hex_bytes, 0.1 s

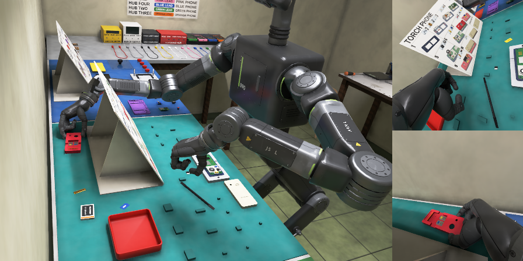R -376 621 1036, 24 73 -64, -94 0 -35, 29, tips 16 16 124, 15 77 125, 6 43 72, -10 40 64, -21 39 58. L 36 526 734, 0 100 0, 89 0 -46, 4, tips 17 -33 107, 18 -61 108, 6 -43 74, -10 -40 66, -21 -39 59. Base. Camera 634, 6 47 88, 99 -12 0

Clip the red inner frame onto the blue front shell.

8097FF7F0800800800DA78008008008017EE7FE8008007F38008007F4800800800800800800800800800F5E800800800800800800800800800800800800800800800800800800
